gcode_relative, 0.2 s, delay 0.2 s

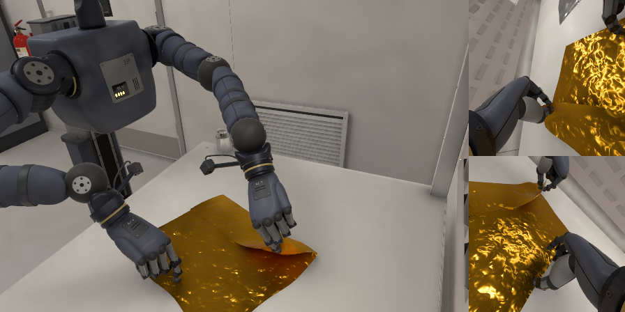R 484 -341 865, 0 1 -100, 100 5 0, 48, tips 17 4 124, 15 90 125, 6 44 75, -10 40 66, -21 39 60. L 684 -213 903, 35 6 -94, -42 90 -10, 0, tips 16 -40 124, 16 -54 125, 6 -45 62, -10 -43 56, -22 -42 51. Camera 884 -657 1381, -46 74 -49, 87 49 -8

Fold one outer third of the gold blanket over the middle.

T1 G91 G1 X0.0 Y0.0 Z0.0 A0.0 B0.0 C0.0 S48.9
